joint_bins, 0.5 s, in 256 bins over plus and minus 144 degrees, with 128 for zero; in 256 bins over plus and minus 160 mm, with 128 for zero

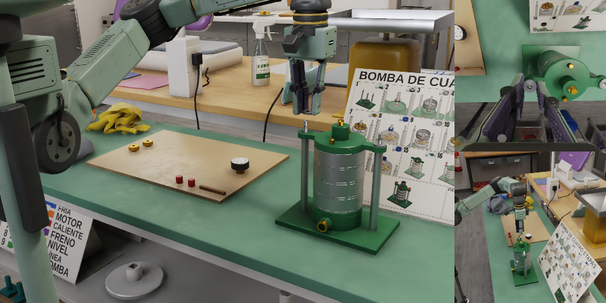R joints -11 115 77 90 64 102 97, 616 -313 240, 0 0 -100, -2 -100 0, 19. Torso joints 618. Base. Camera -210 -719 495, 75 55 -36, 58 -81 -4

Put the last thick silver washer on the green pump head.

128 128 128 129 128 128 127 20 128 128 128 128
